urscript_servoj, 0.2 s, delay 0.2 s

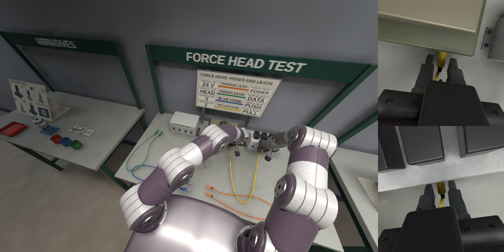R joints 15 47 18 78 17 18 -31, 590 -308 918, 34 1 -94, 1 -100 0, 27. L joints -35 60 15 55 -27 33 56, 586 -118 918, 41 1 -91, 1 -100 -1, 27. Torso joints 760. Base. Camera 21 21 1635, 65 20 -73, 29 -96 0
servoj([0.2584, 0.8210, 0.3202, 1.3557, 0.3033, 0.3153, -0.5381]) # right
rq_move(183) # right
servoj([-0.6184, 1.0449, 0.2623, 0.9590, -0.4668, 0.5754, 0.9814]) # left
rq_move(183) # left
set_torso([0.760])
set_base([0.000, 0.000, 0.0000])

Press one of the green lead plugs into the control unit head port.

servoj([0.2752, 0.6143, 0.3307, 1.5147, 0.2855, 0.3565, -0.5335]) # right
servoj([-0.6529, 0.8243, 0.3076, 1.1243, -0.4722, 0.5980, 1.0147]) # left
set_base([0.000, 0.000, -0.0001])
